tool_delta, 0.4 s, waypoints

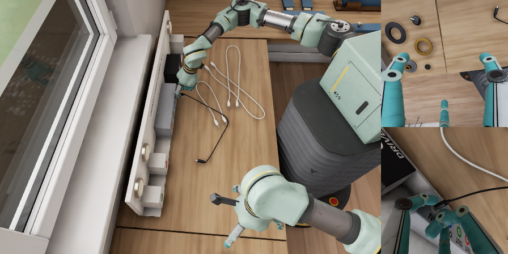R -72 919 733, -26 97 -2, 35 7 -93, 29, tips 0 -23 140, -18 -10 95, -20 12 147. L 120 699 136, 0 100 0, -29 0 96, 142, tips 0 82 147, 71 -41 147, -71 -41 147. Base. Camera 1690, -4 86 51, 100 4 0

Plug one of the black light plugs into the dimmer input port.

R514507503489481505499t500500500i500500500m500500500 L500500500 B500500500
